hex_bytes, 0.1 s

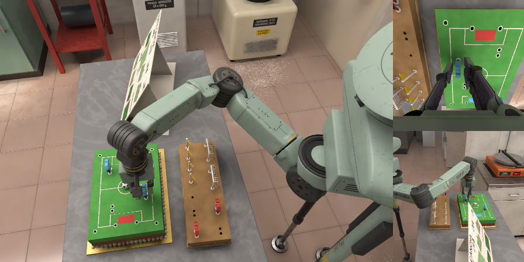R -157 795 405, 0 100 0, -99 0 -14, 24. Base. Camera 907, 0 79 62, 100 0 0

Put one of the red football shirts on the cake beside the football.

8008007D9800800800CBE800800800
